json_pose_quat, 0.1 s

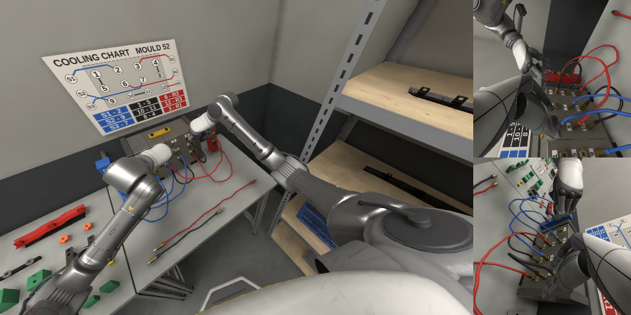R 723 -48 237, 41 4 -91, -7 100 2, 10, tips 17 32 122, 18 69 124, 7 47 80, -11 43 71. L 643 118 242, 66 23 -72, -50 85 -19, 3, tips 17 -37 122, 19 -65 123, 7 -47 79, -11 -44 71. Base. Camera 133 -25 713, 65 -22 -73, -32 -95 0
{"right": {"position": [0.723, -0.048, 0.237], "rotation": [0.212, -0.033, 0.977, 0.015], "gripper": 0.010, "thumb": [0.017, 0.032, 0.122], "index": [0.018, 0.069, 0.124], "middle": [0.007, 0.047, 0.080], "ring": [-0.011, 0.043, 0.071]}, "left": {"position": [0.643, 0.118, 0.242], "rotation": [0.376, -0.277, 0.884, 0.013], "gripper": 0.003, "thumb": [0.017, -0.037, 0.122], "index": [0.019, -0.065, 0.123], "middle": [0.007, -0.047, 0.079], "ring": [-0.011, -0.044, 0.071]}, "base": [0.000, 0.000, 0.000]}

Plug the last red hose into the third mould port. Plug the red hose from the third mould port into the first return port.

{"right": {"position": [0.701, -0.073, 0.240], "rotation": [0.219, 0.034, 0.975, -0.007], "index": [0.018, 0.069, 0.123], "middle": [0.007, 0.048, 0.080], "ring": [-0.010, 0.043, 0.071]}, "left": {"position": [0.612, 0.127, 0.238], "rotation": [0.347, -0.328, 0.878, 0.039], "gripper": 0.006, "thumb": [0.017, -0.035, 0.122], "index": [0.018, -0.067, 0.124], "middle": [0.007, -0.047, 0.081], "ring": [-0.011, -0.044, 0.072]}}
